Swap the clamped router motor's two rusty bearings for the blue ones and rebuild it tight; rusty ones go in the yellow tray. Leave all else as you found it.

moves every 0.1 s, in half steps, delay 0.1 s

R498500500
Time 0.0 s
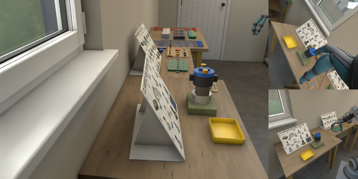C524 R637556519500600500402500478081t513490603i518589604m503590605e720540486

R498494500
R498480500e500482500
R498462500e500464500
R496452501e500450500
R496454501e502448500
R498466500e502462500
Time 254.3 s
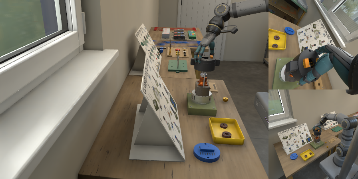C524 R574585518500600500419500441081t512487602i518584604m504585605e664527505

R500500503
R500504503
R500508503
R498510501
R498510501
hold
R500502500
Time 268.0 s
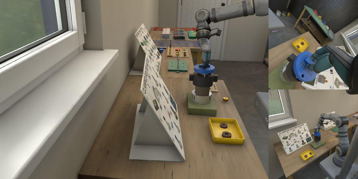C524 R575592518499600499488499401013t514526604i517551605m504551605e646532515

hold
R500508500
R500518500
R500524500
R498522501
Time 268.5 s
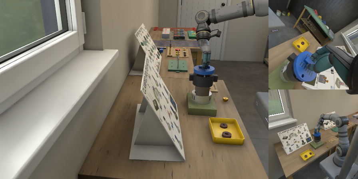C524 R575594518499600499488499401013t514526604i517551605m504551605e646532515

R498514501
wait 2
Rt500519493m500494497
hold
Rt500514496i500491497m500495498
Rt500505499i500497499m500498500
R498498501t500499500i500501500m500501500
Rt500499500i500501500m500501500
R498494501t500499500i500502500m500502500
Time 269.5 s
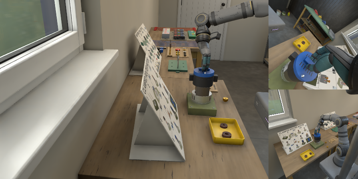C524 R575596518499600499488499401016t514524605i518553605m504552605e646532516

R500478500t500498500i500502500m500503500
R502462503t500495500i500506500m500506500
R509454516500508500500t499492500i500509500m500509500
R518458534500522500500t499494500
R534476564499546498500
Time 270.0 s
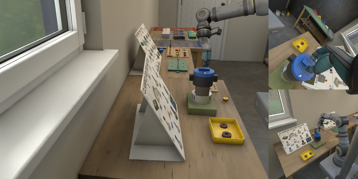C524 R576590520499600499485499401030t513518605i518560605m504560605e647532515

R549502588499568498500
R556536598499588498500
R555564596500600500500
R546590583502604499500
R539606571502604499500
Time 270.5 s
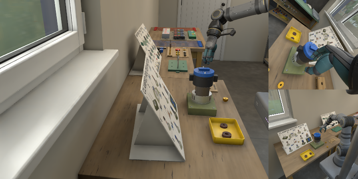C524 R586595538499600499434499425034t513516605i518563605m504563605e658528512

R529620553500602497500
R521626539502598499500
R513630525502592499500
R509626516502582499500
R506608508502564499500
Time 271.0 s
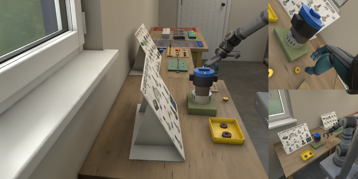C524 R591621548499600499401499490034t513516605i518563605m504563605e662527510

R505582504502544499500
R504550502502524499500
hold
R498506501
hold
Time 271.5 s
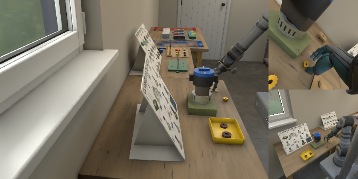C524 R593635549500600500401500516034t513516605i518563605m504563605e657529514

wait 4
R500500500
R500504500499500498500
R500506497e491502494
R500508497496500498500e486502491
R502508496e483502487
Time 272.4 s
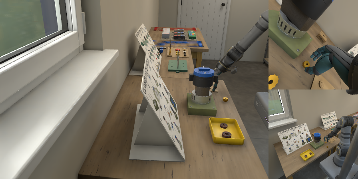C524 R592635548500600500401500516034t513516605i518563605m504563605e657529514

Re482502486
Re483502483
Re483502480
R498496504502500499500e486502478
R498492504503500500500e489500478
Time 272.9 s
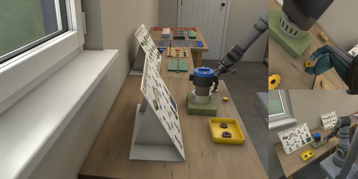C524 R593636548501600498401501516034t513516605i518563605m504563605e653529510

R496490505e491500481
R497492502e495500486
R497496502503500500500e497500490
R498498501
hold
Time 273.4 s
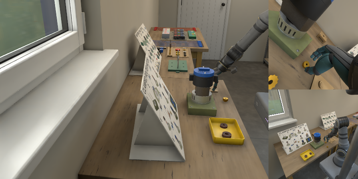C524 R592635548500600500401500516034t513516605i518563605m504563605e651530507

hold
R500514503
R498528501
R498540501
R498540501
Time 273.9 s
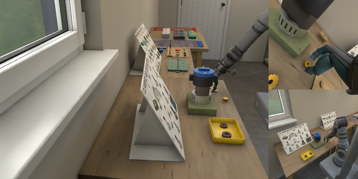C524 R592638548500600500401500515034t513516605i518563605m504563605e648530506

R500528503
R498514501
hold
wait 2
Rt500506500i500495500m500495500
hold
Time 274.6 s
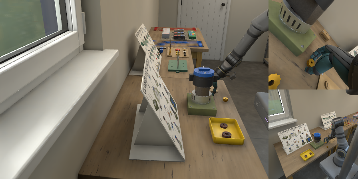C524 R592642549500600500401500515034t513516605i518563605m504563605e642533506

Rt500506500i500494500m500494500
Rt500505500i500494500m500494500
Rt500505500i500494500m500494500
Rt500499500i500499500m500494500
Rt500505499i500497499m500499499
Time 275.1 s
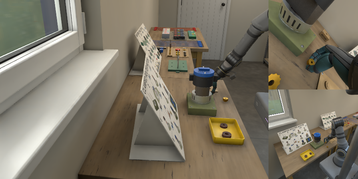C524 R592642549500600500401500515020t513522605i518555606m504555606e642533506

Rt501513496i499492497m500497498
Rt502521493i499488496m500496497
Rt502521493i499487496m500494498
R500490500m500493497
R500470500498494501500i499486495
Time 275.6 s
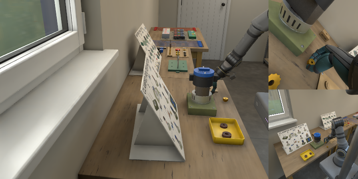C524 R592642549500600500401500515017t513524604i518554605m503554605e642533506

R497440500498482501500
R496410498498466501500t501520493
R494386495500450500500
R491372491500436500500
R488368484502424499500
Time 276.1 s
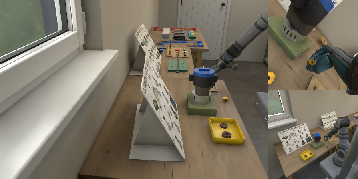C524 R591628548499600500400499498017t513524604i517554605m503554605e654529507

R484368477500414497500
R475372466500402497500
R468380456500390497500
R459398448500378500500
R456420443500372500500
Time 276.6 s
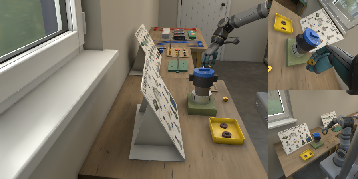C524 R587600542500600501422500438017t513524604i517554605m503554605e657528508

R455446441497368500500e383546499
R458468446497368500500e385554502
R465488456496370498500e401556507
R474504467497378500500e427550521
R486516481497404500500e454536526
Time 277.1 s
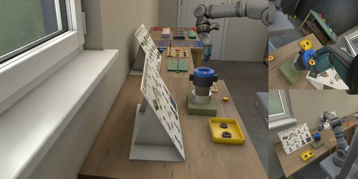C524 R579588531500600501506501400017t513524604i517554605m503554605e634537508

R493524490497440500500e478520521
R498524497e491508511
Re498502507
hold
hold
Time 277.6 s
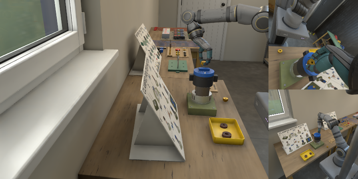C524 R577592529500600500549500413017t513524604i517554605m503554605e629542511

hold
R501502502
R501504502
R501506502
R501506502
R500508500
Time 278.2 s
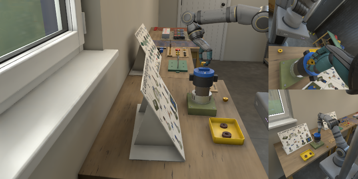C524 R577593529500600500549500413017t513524604i517554605m503554605e629542511

R500508500
hold
hold
hold
R500500500500548500500
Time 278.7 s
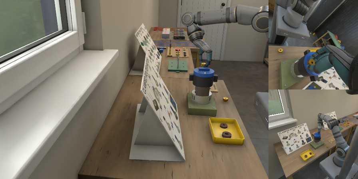C524 R577594529500600500549500413017t513524604i517554605m503553605e629542511

R500500500500596500500
R500500500500632500500
R499500498500642500500
R497500500500644500500
R498500501500646500500
